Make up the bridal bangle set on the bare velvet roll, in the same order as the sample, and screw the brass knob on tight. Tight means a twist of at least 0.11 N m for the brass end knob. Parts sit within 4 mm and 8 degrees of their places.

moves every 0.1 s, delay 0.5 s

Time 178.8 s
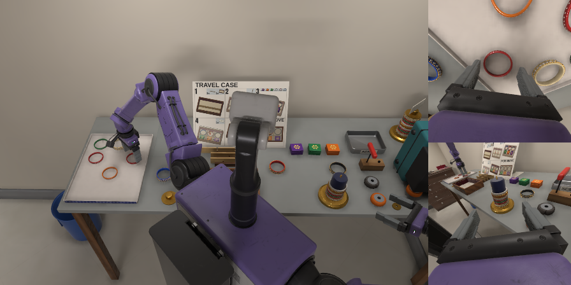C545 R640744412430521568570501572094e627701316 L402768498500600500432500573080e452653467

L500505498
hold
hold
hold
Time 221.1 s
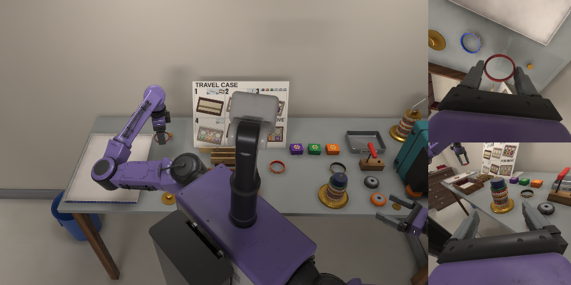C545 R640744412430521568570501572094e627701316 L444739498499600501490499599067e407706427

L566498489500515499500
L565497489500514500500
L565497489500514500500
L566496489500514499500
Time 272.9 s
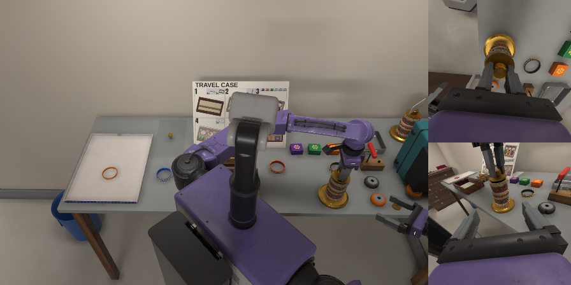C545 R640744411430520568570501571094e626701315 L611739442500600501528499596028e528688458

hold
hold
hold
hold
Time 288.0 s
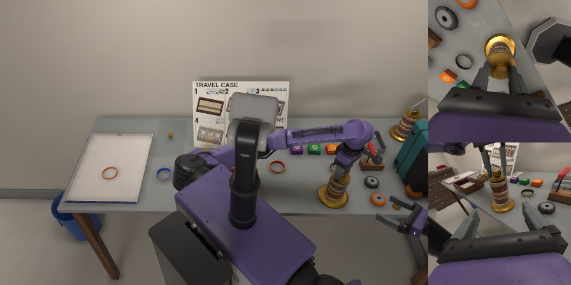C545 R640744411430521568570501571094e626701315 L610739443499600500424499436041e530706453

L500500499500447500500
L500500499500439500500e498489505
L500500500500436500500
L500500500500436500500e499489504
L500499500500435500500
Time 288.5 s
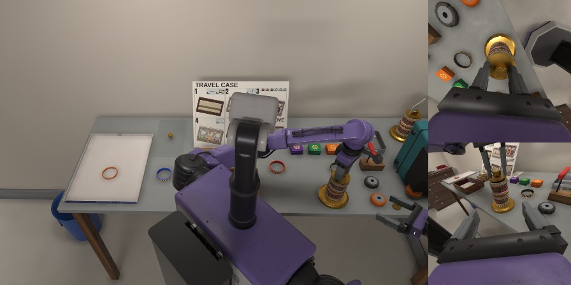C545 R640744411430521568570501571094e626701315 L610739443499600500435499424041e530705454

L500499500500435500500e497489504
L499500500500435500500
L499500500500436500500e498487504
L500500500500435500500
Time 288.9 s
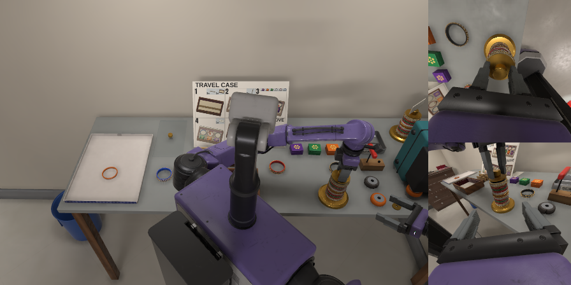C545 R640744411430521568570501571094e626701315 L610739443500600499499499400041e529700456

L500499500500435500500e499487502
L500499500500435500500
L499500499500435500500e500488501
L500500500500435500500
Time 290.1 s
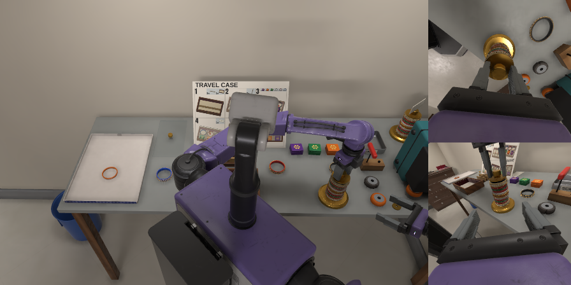C545 R640744411430521568570501571094e626701315 L610739442501600501581499559041e528688458

L500499500500435500500e500485496
L500499500500435500500
L500500500500435500500e499487496
L500500500500435500500
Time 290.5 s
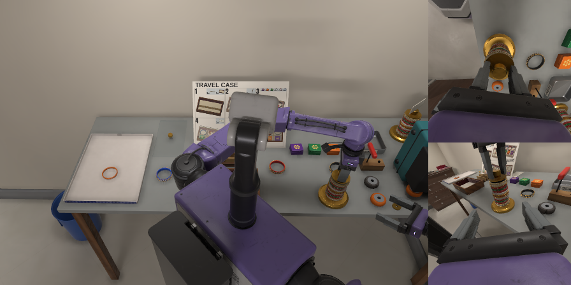C545 R639744411430521568570501571094e626701315 L611739442500600501508499600041e528681457

L500500500500435500500
L500500500500437500500e500485493
L500500500500446500500
L500500500500458500500
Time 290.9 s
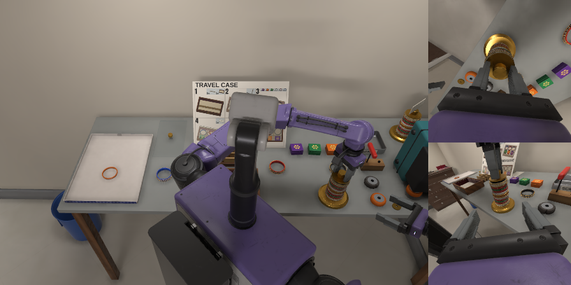C545 R640744411430521568570501571094e626701315 L611739442499600501436499577041e528676456

L500500500500475500500
L500499500500488500500
hold
hold
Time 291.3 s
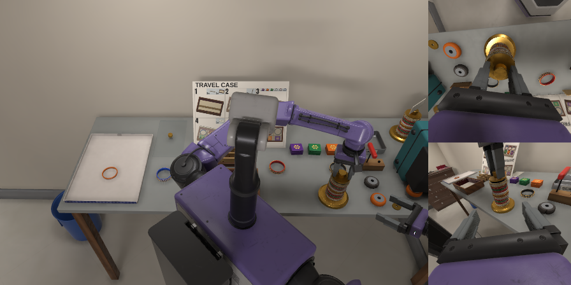C545 R640744411430520568570501571094e626701315 L611739442499600500401499513041e528670453

hold
L500500500500500499497
hold
L499500500
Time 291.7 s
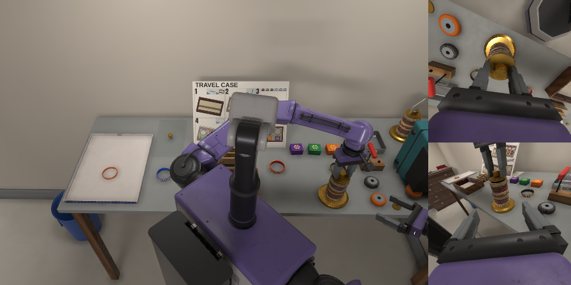C545 R640744411430521568570501571094e626701315 L611739443499600500401499483041e529669452

hold
hold
hold
L500500500500500500497
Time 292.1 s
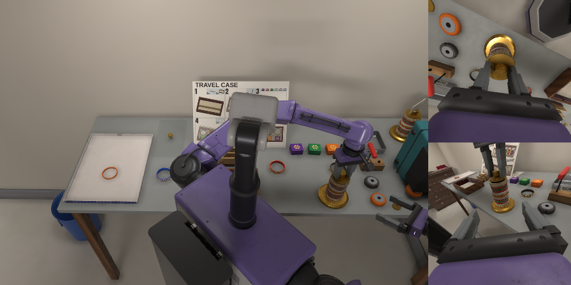C545 R640744411430521568570501571094e626701315 L611739443500600500402500483038e528668452

hold
L500500500500500500497
hold
L500500500500500500497
hold
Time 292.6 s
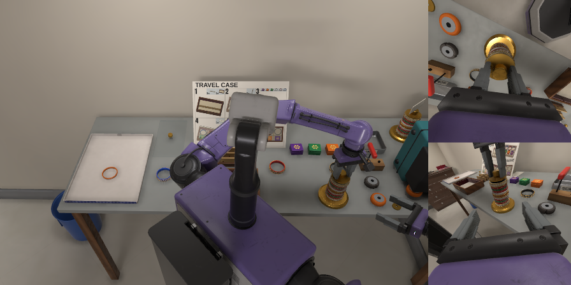C545 R640744411430521568570501571094e626701315 L610739443500600500402500482038e528668453

L500500500500500500497
hold
hold
hold
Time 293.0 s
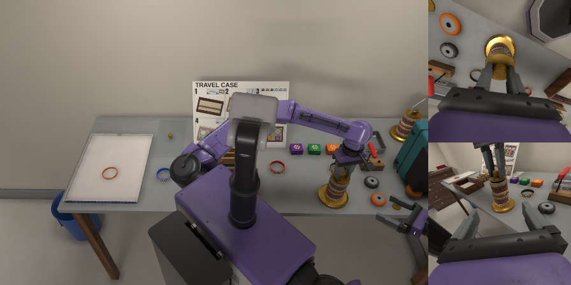C545 R640744411430521568570501571094e626701315 L610739443500600500402500483030e528668453

L501500500500510500500
L501500500500522500500e500508504
L501500501500538500500
L501500501500549500500e499514507
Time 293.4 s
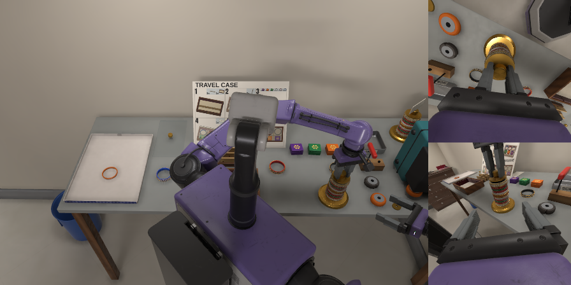C545 R639744411430521568570501571094e626701315 L610739443500600500402500482029e528668453

L501500501500557500500
L500500501500560500500e500516507
L500500500500561500500
L500500500500562500500e500517506
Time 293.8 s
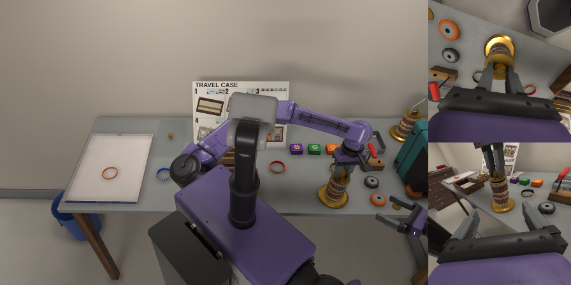C545 R639744411430521568570501571094e626701315 L610739442500600500400500503028e528670454

L500499500500562500500
L501499500500561500500e500517504
L501499500500561500500
L501499500500560500500e499515503
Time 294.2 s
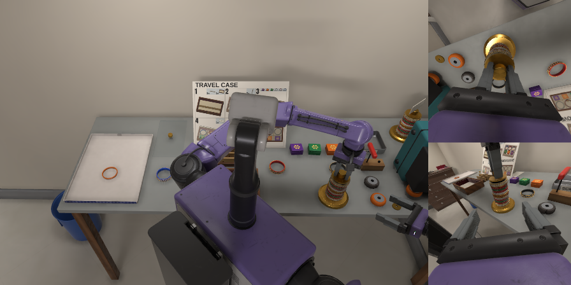C545 R640744411430521568570501571094e626701315 L611739442499600500425499566029e528675456

L501499500500561500500
L500499500500561500500e501516502
L500499500500561500500
L500499500500561500500e501516501
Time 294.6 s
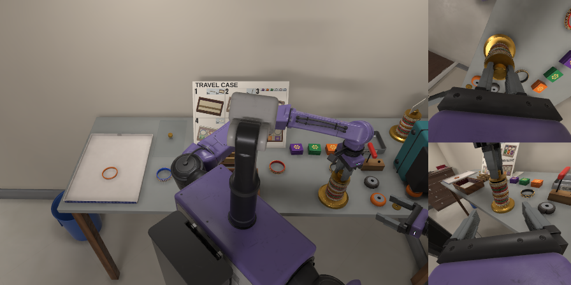C545 R640744411430521568570501571094e626701315 L611739442500600501478499598029e528679457

L500499500500560500500
L500499500499560500500e501515500
L500499500499561500500
Re500501500 L500499500500561500500e501515499
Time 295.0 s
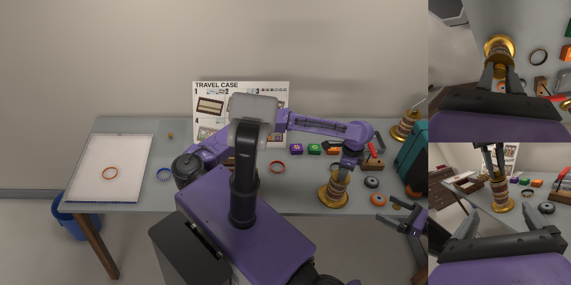C545 R640744411430521568570501571094e626701315 L610739442500600501556499583029e528685458

L500499501500561499500
L501499501500561499500e502515498
L501500501500561500500
L501500501500561500500e502515496
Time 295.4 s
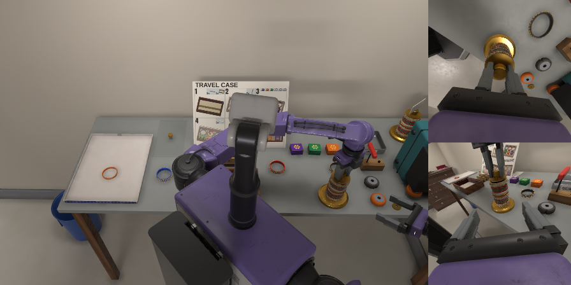C545 R640744411430521569570501571094e626701314 L610739442500600500597500526029e528690458

L501500501500561500500
L501500500500560500500
L501499501500560499500e501513497
L501499501500561499500
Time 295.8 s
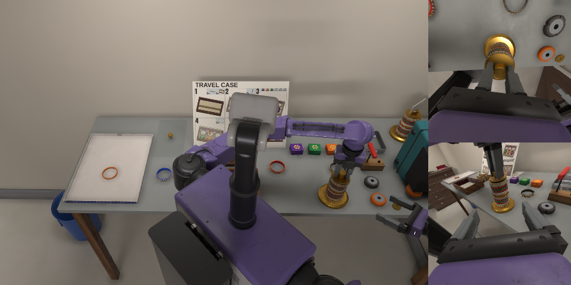C545 R639744411430521568570501571094e626701315 L610739442500600500589499455029e528695458

L500499501500561500500e501515495
L500499501500561500500
L500499501500561500500e502513494
L500499501500559500500
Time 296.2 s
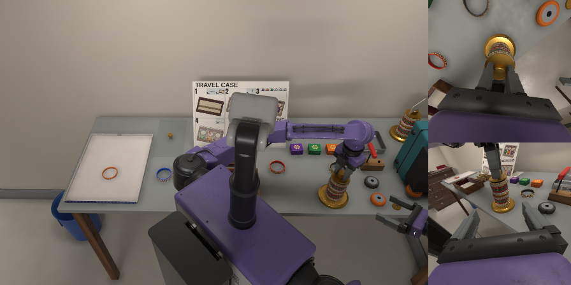C545 R639744411430521568570501571094e626702315 L610739442500600499538499408029e529699457

L500499501500551500500
L500499501500539500500e501507496
L500499501500524500500
hold
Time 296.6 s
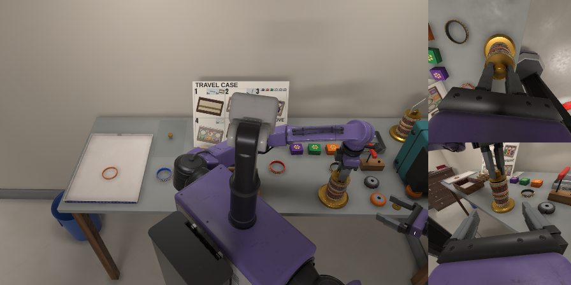C545 R640744411430520569570501571094e626702314 L610739443499600499468499405029e530703455

hold
hold
hold
hold
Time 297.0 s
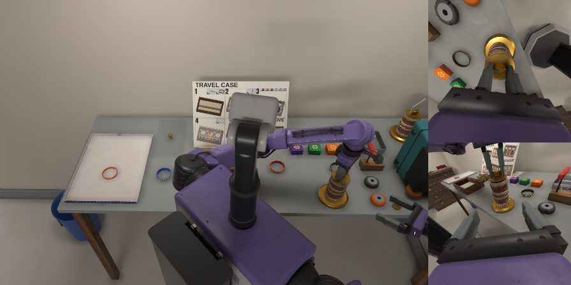C545 R640744411430520568570501571094e626702314 L610739443499600500426499433029e530706453

hold
hold
hold
hold
L500499501500500500513
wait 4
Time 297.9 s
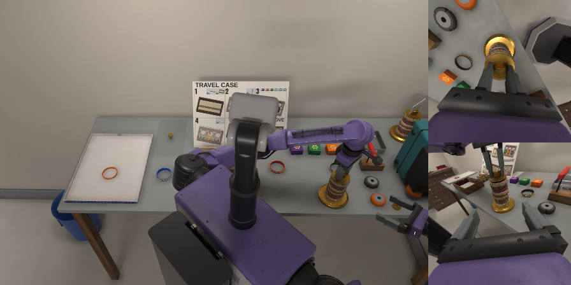C545 R640744411430520568570501571094e626702314 L610739443499600500423499436028e530707453

hold
L500500500500489500500
L500500499500476500500e499496502
L500500500500459500500
L499501500500447500500e498492505
L500501500500439500500
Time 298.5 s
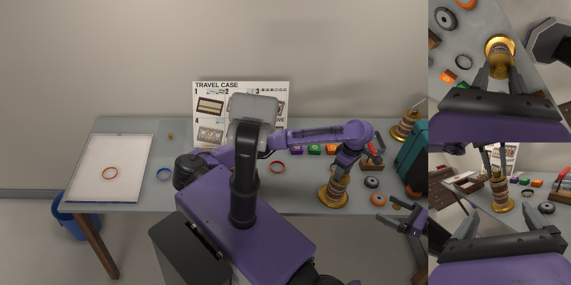C545 R640744411430521568570501571094e626702315 L610739443499600500423499436041e530706453

L500500500500437499500e498489506
L500500500500436500500
L500499500500435500500e497487505
L499500500500435500500
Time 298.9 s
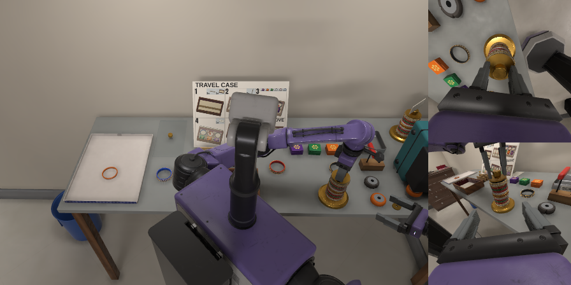C545 R640744411430521568570501571094e626701315 L610739443499600499454499411041e530704454

L499500500500435500500e498489504
L499500500500435500500
L500500500500435500500e499489502
L500499500500435500500
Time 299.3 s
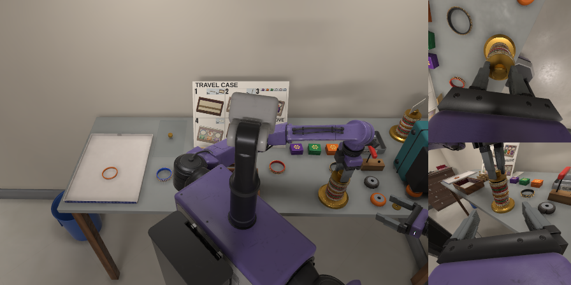C545 R640744411430521568570501571094e626702315 L610739442500600499527499404041e529700456

L500499500500435500500e499485502
L500498501500435500500
L500499500500435500500e498485501
L499499501500435500500
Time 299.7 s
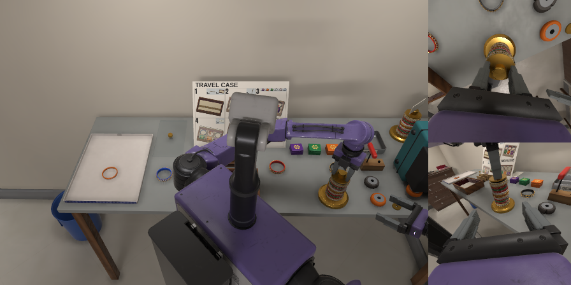C545 R640744411430521568570501571094e626702315 L610740442501600500581499442041e528696457

L499500500500435500500e500487500
L500499500500436500500
L500500499500436500500e501487498
L500500499499435500500
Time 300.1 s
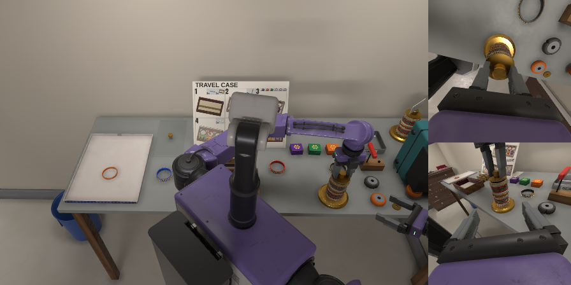C545 R640744411430521568570501571094e626702315 L610739442501600500597499524041e528690458

L500500500499435500500e498487499
L500500500500435500500
L500500500500435500500e500487497
L500499500500435500500
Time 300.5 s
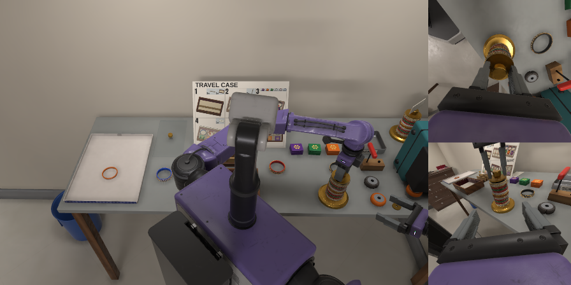C545 R640744411430521568570501571094e626701314 L610739442500600501561499579041e528686458

L499499500500435500500
L499499501500435500500e500483495
L500499501500435500500
L500499500500435500500e501487494
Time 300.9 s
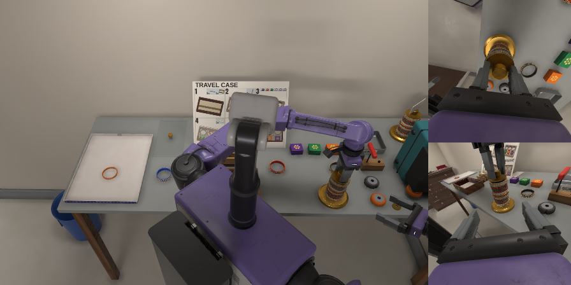C545 R640744411430521568570501571094e626701315 L611739442500600501479499598041e528680457

L500500500500437500500
L500500500500446500500
L500500500500458499500e500491496
L500500500500475499500
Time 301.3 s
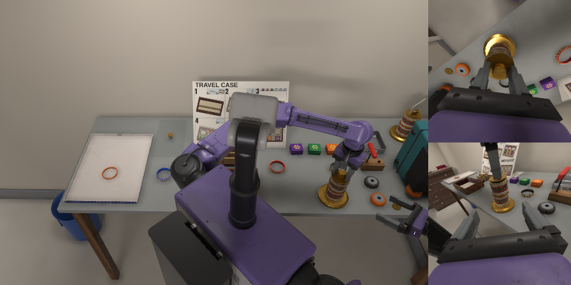C545 R640744411430521568570501571094e626701315 L610739442499600500417499556041e528674455

L500500500500488500500
hold
hold
hold
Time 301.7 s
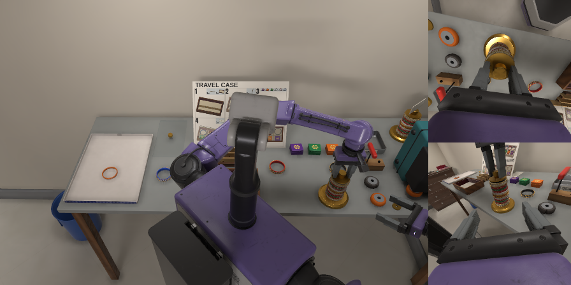C545 R640744411430520568570501571094e626702315 L610739443499600500400499493041e528669453

L499500500500500500497
hold
L499500500500500500497
hold
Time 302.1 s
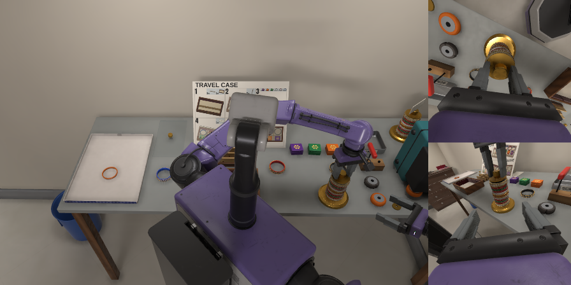C545 R640744411430521568570501571094e626702314 L610739443499600500402499482041e528669453

L500500500500500500497
hold
L500500500500500500497
hold
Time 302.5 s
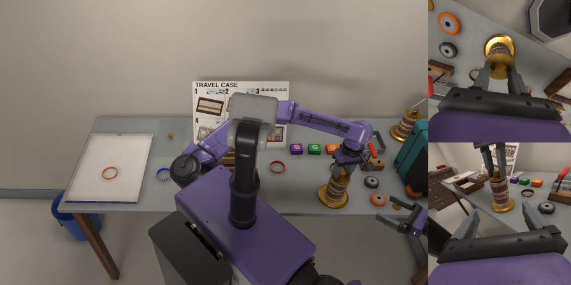C545 R640744411430521568570501571094e626702314 L610739443499600500402499482035e528669453

L500500500500500500497
hold
L500500500
hold
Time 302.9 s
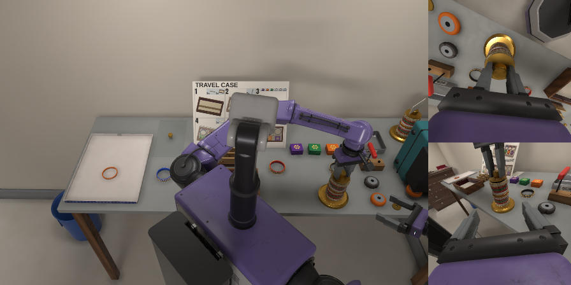C545 R640744411430521568570501571094e626702314 L610739443499600500402499482029e528669453

hold
L500500500500510500500
L500500500500521500500
L500500500500536500500
L500499500500546500500e499512507
L500499500500553500500
L500499500500556500500
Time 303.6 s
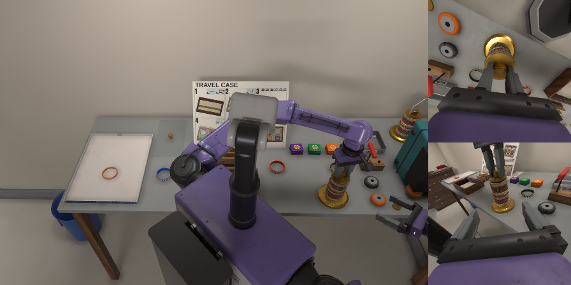C545 R640744411430521568570501571094e626702314 L610739443499600500402499482028e528669453

L499499500500557500500e498515507
L499499500500557500500
L499499500499557500500
L499499500499557500500e499516505
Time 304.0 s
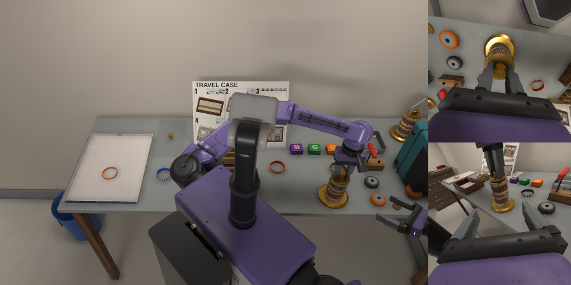C545 R640744411430521569570501571094e626701315 L610739443499600500403499525028e528672455

L498500501500557500500
L498500501500557500500
L498500501500557500500e501515503
L498500501500557500500
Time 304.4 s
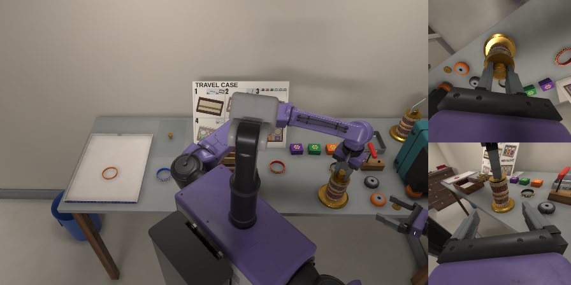C545 R640744411430520568570501571094e626701315 L611739442500600501440499580029e528677457

L499500501500557500500
L499500501500558500500e501515501
L499500501500557500500
L499500501500557500500
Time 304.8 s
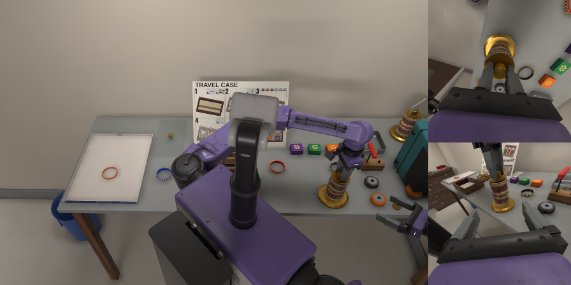C545 R640744411430520569570501571094e626701314 L611739442500600501503499600029e527682458

L499500502500557500500e501514500
L499500502501557500500
L500500502500557500500e501516498
L500500502500557500500
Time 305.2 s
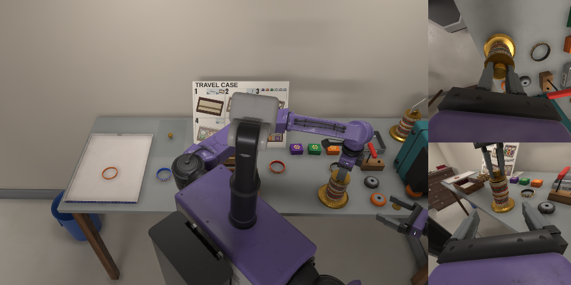C545 R640744411430520569570501571094e626701315 L610740441501600500565499576029e528687458

L500500502500557500500
L500500502501557500500e500513498
L500500501501557499500
L500500501500557499500e501514498
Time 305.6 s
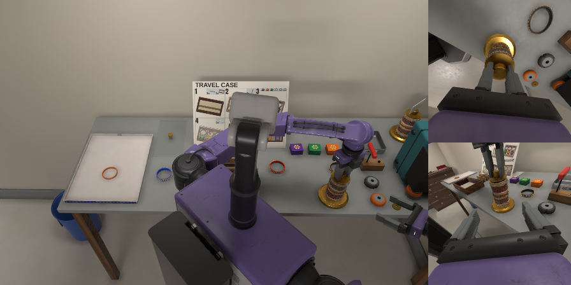C545 R640744411430520569570501571094e626701315 L610740442501600500598499519029e528691458

L500500501500557500500
L500500501500558500500e502512496
L500500501500558500500
L500500501500557500500e501515495
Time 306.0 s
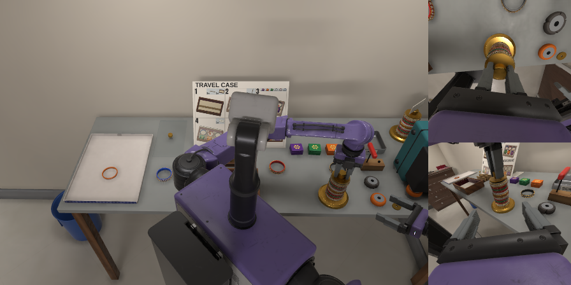C545 R639744411430520568570501571094e626702315 L609740442500600499588500453029e528696458

L500500501500557499500
L500500501500557499500
L500500501500557500500e501511495
L500499500500556500500
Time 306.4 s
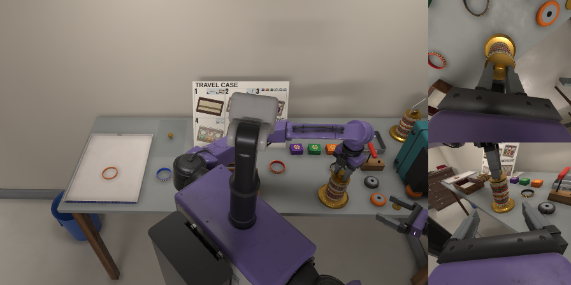C545 R640744411430521568570501571094e626701315 L609740442500600499547499412029e529698457

L500499500500548500500e503511493
L500499500500537500500
L500499500500523500500
hold
